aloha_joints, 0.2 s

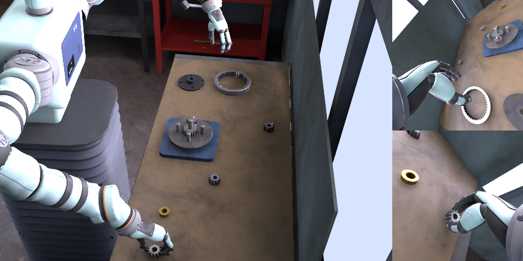R joints 88 106 -131 123 16 -27 103, 357 -445 881, 0 0 -100, 100 -6 0, 28, tips 13 18 104, 20 57 105, 6 59 105. L joints 53 72 -37 108 111 -75 13, 492 230 1040, 0 0 -100, -63 78 -1, 47, tips 13 -9 105, 20 -69 105, 5 -69 105. Torso joints 279. Camera 483 -1050 1822, -4 74 -67, 100 5 0
[0.931, 1.250, -0.646, 1.881, 1.934, -1.307, 0.235, 0.59, 0.013, -0.009, 0.105, 0.020, -0.069, 0.105, 0.005, -0.069, 0.105, 1.540, 1.853, -2.290, 2.141, 0.288, -0.463, 1.805, 0.34, 0.013, 0.018, 0.104, 0.020, 0.057, 0.105, 0.006, 0.059, 0.105, 0.279]

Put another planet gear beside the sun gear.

[0.931, 1.249, -0.646, 1.881, 1.934, -1.307, 0.235, 0.59, 0.012, -0.009, 0.105, 0.020, -0.070, 0.105, 0.005, -0.069, 0.105, 1.541, 1.853, -2.290, 2.141, 0.289, -0.463, 1.805, 0.15, 0.013, 0.027, 0.103, 0.019, 0.054, 0.105, 0.006, 0.055, 0.104, 0.279]
